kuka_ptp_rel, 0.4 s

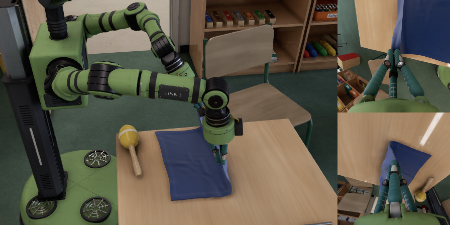R joints -40 132 18 57 134 -77 28, 524 -522 138, 14 0 -99, -66 -75 -9, 5. L joints 109 -16 -94 67 -99 65 25, 513 -250 137, 49 -34 -80, -82 -49 -29, 5. Torso joints 472. Camera 278 -1255 874, 10 79 -60, 99 -13 0

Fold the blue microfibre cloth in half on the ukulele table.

R: PTP_REL {A1 -0.82, A2 0.11, A3 0.21, A4 -0.51, A5 0.08, A6 -0.46, A7 -0.36}
R: GRIP(0.0)
L: PTP_REL {A1 -0.24, A2 -0.29, A3 -0.06, A4 -0.18, A5 0.20, A6 0.20, A7 0.00}
L: GRIP(1.8)
